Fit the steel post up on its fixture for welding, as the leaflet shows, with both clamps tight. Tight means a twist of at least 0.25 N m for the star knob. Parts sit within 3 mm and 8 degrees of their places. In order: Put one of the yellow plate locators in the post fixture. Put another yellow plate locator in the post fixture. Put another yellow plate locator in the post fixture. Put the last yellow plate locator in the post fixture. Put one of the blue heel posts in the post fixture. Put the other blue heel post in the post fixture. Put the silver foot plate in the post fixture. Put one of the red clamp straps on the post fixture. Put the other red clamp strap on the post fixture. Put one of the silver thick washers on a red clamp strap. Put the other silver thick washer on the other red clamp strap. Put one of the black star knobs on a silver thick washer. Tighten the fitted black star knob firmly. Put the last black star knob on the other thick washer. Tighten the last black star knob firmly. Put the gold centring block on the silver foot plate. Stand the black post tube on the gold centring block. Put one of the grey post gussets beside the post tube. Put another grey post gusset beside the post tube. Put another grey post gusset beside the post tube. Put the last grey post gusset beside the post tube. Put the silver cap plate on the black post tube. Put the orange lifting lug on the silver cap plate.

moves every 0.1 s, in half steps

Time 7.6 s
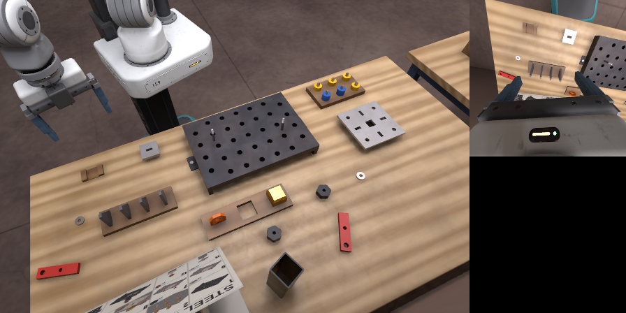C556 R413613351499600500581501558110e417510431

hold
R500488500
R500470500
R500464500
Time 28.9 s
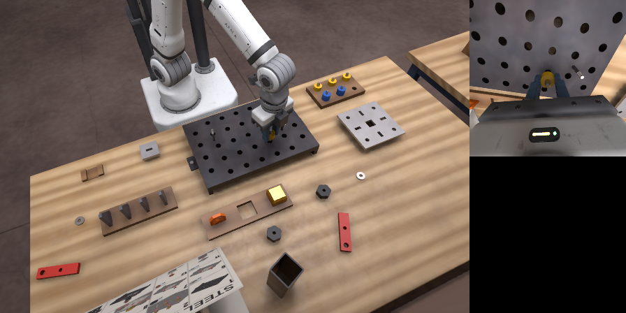C556 R520667379499600500581501559027e459561433

R500504500506500505500
R500508500
R500508500
R499510502
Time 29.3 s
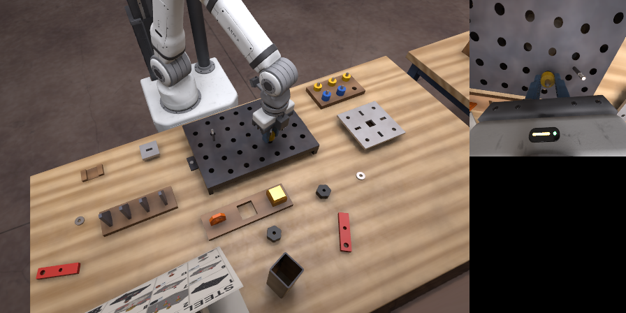C556 R520669379497600503581501559027e461562431

R500510500
R500510500
R500510500
R500510500
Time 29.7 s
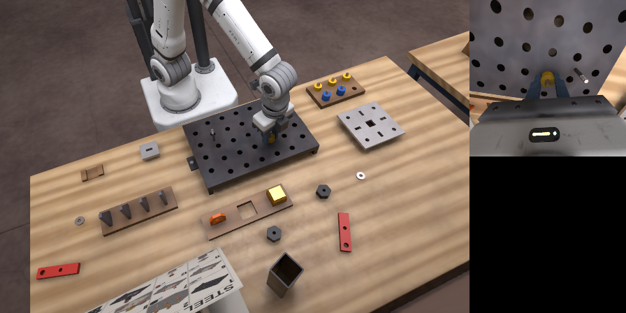C556 R520671379497600503581501559027e462563430

R500510500
R499510502
R499510502
R500510500
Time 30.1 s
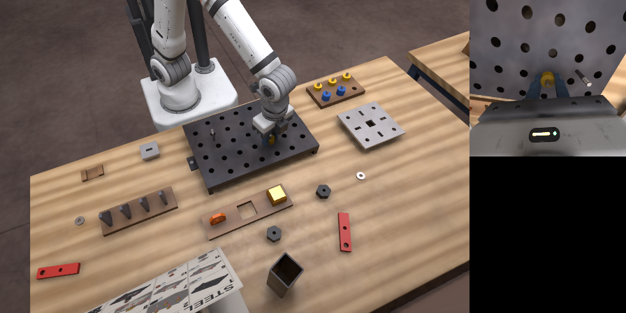C556 R520673379497600503581501559027e463563429

R500510500
hold
hold
R501500498500500500500
hold
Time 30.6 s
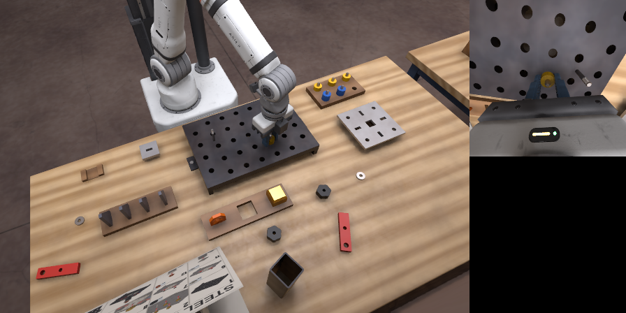C556 R520673379497600502581501559027e463563429

hold
hold
R500500500
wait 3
R500500500500500500514
R500500500500500500512
hold
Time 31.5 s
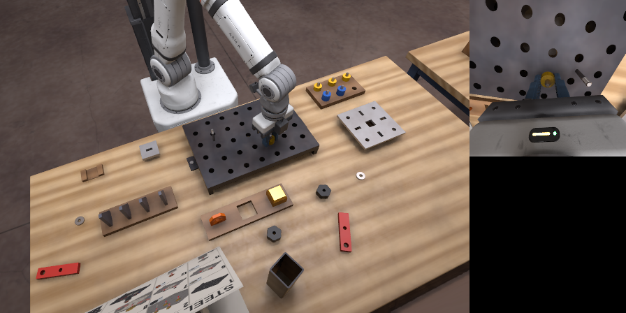C556 R520673379497600502581501559030e463563429

hold
hold
hold
R500496500
R499480502502500501500
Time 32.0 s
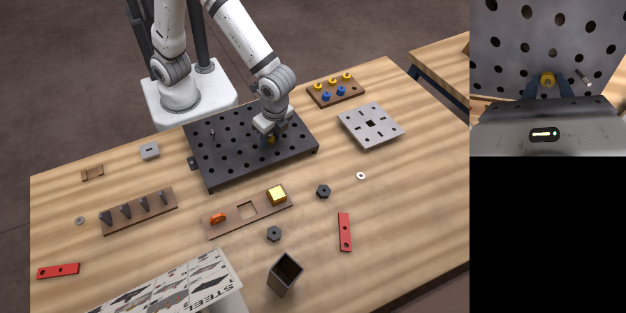C556 R520673379497600502581501559039e463563429

R500460503502500501507
R504440505500496500500
R514428515500492500500
R534434535500490500500
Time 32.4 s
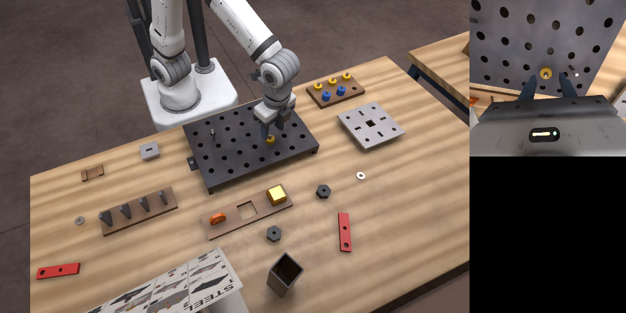C556 R521661381497600503579501561046e459561434

R557450554500486500500
R572472571500480500500
R578490583500478500500
R583500589501478498500
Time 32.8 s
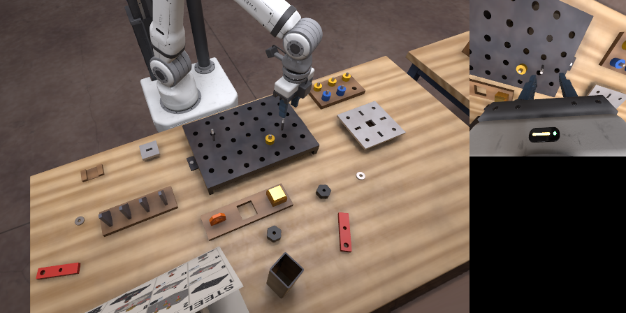C556 R535654395497600502570501571046e462561438

R585502590501476498500
R586498586501474498500
R587496584500472497500
R588498586500472497500
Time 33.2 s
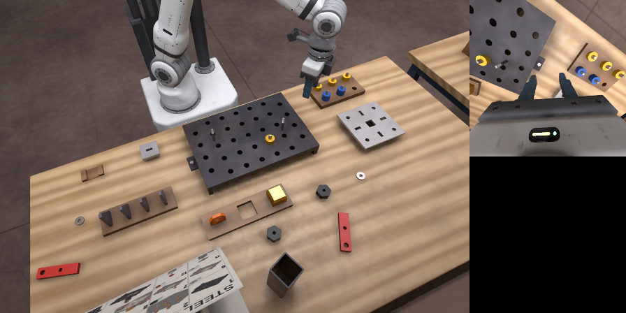C556 R554654414497600501556501583046e471564441

R587498587501474498500
R590498584501474498500
R591496582501474498500
R588496586501474498500
